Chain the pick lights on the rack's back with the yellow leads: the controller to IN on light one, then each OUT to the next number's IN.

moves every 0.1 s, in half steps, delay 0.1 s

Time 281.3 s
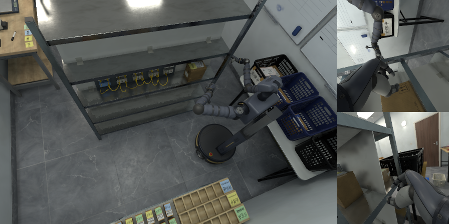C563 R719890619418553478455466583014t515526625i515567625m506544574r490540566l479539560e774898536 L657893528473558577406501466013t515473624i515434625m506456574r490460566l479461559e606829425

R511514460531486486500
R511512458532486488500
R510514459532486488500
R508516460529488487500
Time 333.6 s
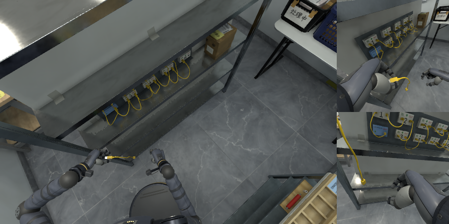C568 R452786285453588501484491598014t515526625i515567625m506544574r490540566l479539560e515772194 L406731280547588502506500400003t516466625i516441625m507455563r490457556l478458551e317721218

R491512485482518515500e507498491 L518486509
R494508491490510510500e505500495 L507492505
R497502496496504503500e502500500 L502498500
Re500500502
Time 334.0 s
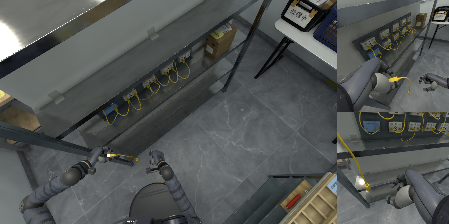C568 R450788283445584497495500600014t515526625i515567625m506544574r490540566l479539560e516772192 L409729281547588502505500400003t517466625i516441625m507455563r490457556l478458551e320720224

hold
Rt501497500i500502500
R486502500t501489500i500511500
R467504500t500481500i499519500e485504509
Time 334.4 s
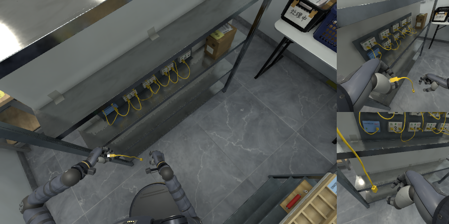C568 R449789283446584497495500600019t515523625i516570625m506544574r490540566l479539560e515772193 L409729281547588502505500400003t517466625i516441625m507455563r490457556l478458551e320720224

R457504499t500476500i500525500e493504517
R457506499t500476500i500524500e498504525
R458506501t500483499i500517499e499504527
R458506501t500489498i500509498e485504521
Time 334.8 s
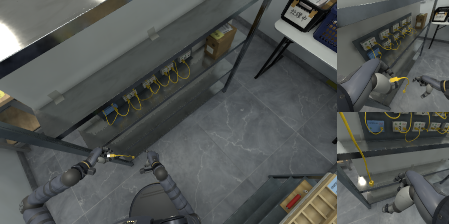C568 R441790283446584497495500600060t515497625i515599626m506544574r490540566l479539560e514773196 L409729281547588502505500400003t517466625i516441625m507455563r490457556l478458551e320720224

R458506501i500503499e483504519
R455504500e490504524
R455504500t500499500e493504530
R457506499e493502530
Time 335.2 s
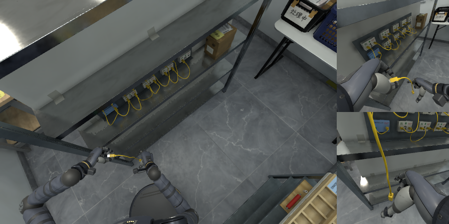C568 R430791283446584497495500600069t515489623i515602625m506544574r490540566l479539560e511774203 L409729281547588502505500400003t517466625i516441625m507455563r490457556l478458551e320720224

R471504499e495500519
hold
hold
hold
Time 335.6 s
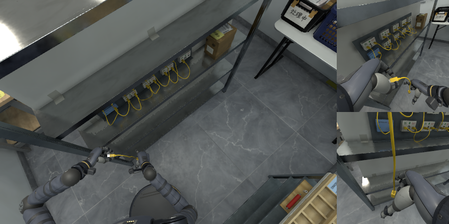C568 R426791283446584497495500600069t515489624i515602625m506544574r490540566l479539560e510774205 L409729281547588502505500400003t517466625i516441625m507455563r490457556l478458551e320720224

hold
R500500500
Rt500506501i500496501
Rt500514501i500488501
